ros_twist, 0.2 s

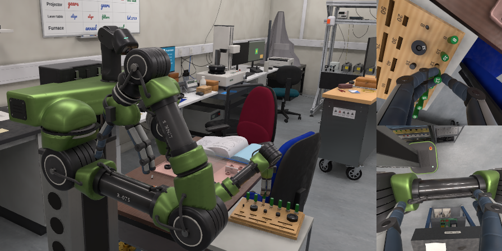R 252 -229 1261, 0 0 -100, 100 0 0, 126, tips 0 -75 146, 12 74 147, -12 74 147. L 376 617 832, 0 7 -100, -38 92 6, 4, tips 0 11 144, 12 -9 146, -12 -10 146. Base. Camera 745 -840 1586, -45 84 -29, 88 48 3

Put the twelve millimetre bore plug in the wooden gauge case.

right_twist: {linear: {x: 0.000, y: 0.000, z: 0.000}, angular: {x: 0.00, y: 0.00, z: 0.00}}
right_gripper: {position: 0.126}
right_thumb: {thumb_x: 0.000, thumb_y: 0.000, thumb_z: 0.000}
right_index: {index_x: 0.000, index_y: 0.000, index_z: 0.000}
right_middle: {middle_x: 0.000, middle_y: 0.000, middle_z: 0.000}
left_twist: {linear: {x: -0.001, y: 0.000, z: -0.032}, angular: {x: -0.02, y: -0.04, z: 0.00}}
left_gripper: {position: 0.000}
left_thumb: {thumb_x: 0.000, thumb_y: 0.000, thumb_z: 0.000}
left_index: {index_x: 0.000, index_y: 0.000, index_z: 0.000}
left_middle: {middle_x: 0.000, middle_y: 0.000, middle_z: 0.000}
cmd_vel: {linear: {x: 0.000, y: 0.000}, angular: {z: 0.00}}
